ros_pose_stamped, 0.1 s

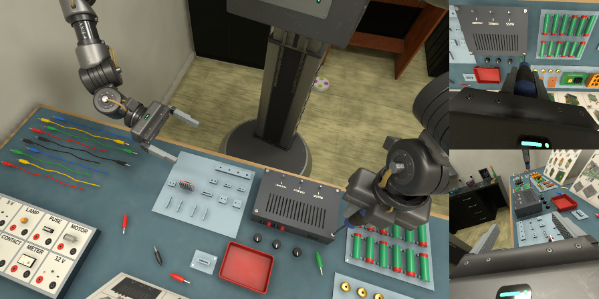R 513 -85 164, -11 96 -26, 99 11 0, 110. L 518 343 222, -1 0 -100, 0 100 0, 29. Base. Camera 777 200 719, -45 -28 -85, -50 86 -2
right_pose: {position: {x: 0.5127, y: -0.0850, z: 0.1643}, orientation: {x: -0.529, y: -0.590, z: -0.405, w: 0.455}}
right_gripper: {position: 0.1100}
left_pose: {position: {x: 0.5177, y: 0.3426, z: 0.2220}, orientation: {x: 0.002, y: -1.000, z: 0.000, w: 0.003}}
left_gripper: {position: 0.0292}
base: {forward: 0.0000, left: 0.0000, turn_left: 0.000}

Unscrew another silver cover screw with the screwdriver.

right_pose: {position: {x: 0.5126, y: -0.0852, z: 0.1645}, orientation: {x: -0.529, y: -0.590, z: -0.406, w: 0.455}}
left_pose: {position: {x: 0.5177, y: 0.3426, z: 0.2256}, orientation: {x: -0.042, y: -0.999, z: -0.003, w: -0.001}}
left_gripper: {position: 0.0000}
